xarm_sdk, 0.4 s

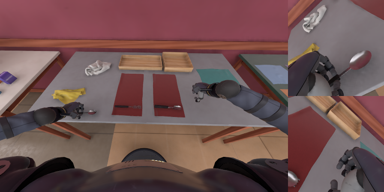R 464 -309 103, 0 0 -100, 100 -3 0, 15, tips 17 26 107, 17 68 108, 6 44 74, -10 40 66, -22 39 60. L 389 398 18, 0 0 -100, -100 -2 0, 3, tips 18 -33 106, 18 -58 108, 6 -44 64, -10 -42 58, -22 -41 52. Base. Head 0 54. Camera 123 0 585, 58 0 -81, 0 -100 0
right.set_servo_cartesian([464.2, -309.3, 103.1, 179.9, 0.1, 88.4])
right.set_gripper_position(133)
right.move_thumb(17.2, 25.8, 106.8)
right.move_index(17.2, 68.0, 107.5)
right.move_middle(6.3, 43.7, 74.1)
right.move_ring(-10.1, 40.0, 66.0)
right.move_little(-21.6, 39.3, 59.6)
left.set_servo_cartesian([388.9, 398.1, 18.0, 179.9, -0.1, -89.1])
left.set_gripper_position(29)
left.move_thumb(18.0, -33.1, 106.4)
left.move_index(18.3, -58.3, 107.7)
left.move_middle(6.4, -44.5, 64.0)
left.move_ring(-9.8, -41.8, 57.7)
left.move_little(-21.8, -41.2, 51.8)
base.move(0.0, 0.0, 0.0)
head.move(0.0, 54.4)

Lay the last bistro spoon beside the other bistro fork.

right.set_servo_cartesian([464.2, -309.5, 102.9, 179.9, 0.1, 88.4])
right.move_thumb(17.1, 25.2, 106.6)
right.move_index(17.7, 67.5, 107.5)
right.move_middle(6.3, 43.9, 74.1)
right.move_ring(-10.2, 40.0, 66.1)
right.move_little(-21.0, 39.5, 59.0)
left.set_servo_cartesian([408.6, 343.5, 47.7, 180.0, -0.2, -90.1])
left.set_gripper_position(2)
left.move_thumb(18.3, -36.1, 105.1)
left.move_index(18.7, -54.6, 106.0)
left.move_middle(6.4, -44.6, 64.0)
left.move_ring(-9.9, -41.9, 57.6)
left.move_little(-21.2, -40.4, 52.3)
